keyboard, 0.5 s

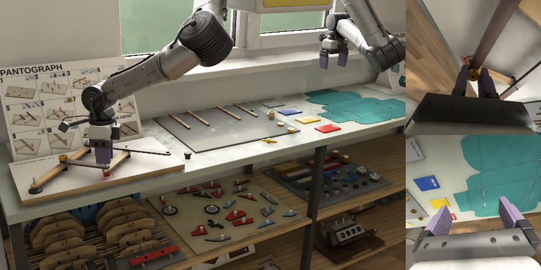R 549 411 1808, 0 100 0, 87 0 50, 94. L -260 522 1102, 0 100 0, 1 0 100, 24. Base. Camera 600, 1 38 93, 100 -2 0

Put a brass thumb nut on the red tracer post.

L> d1 f7 x24
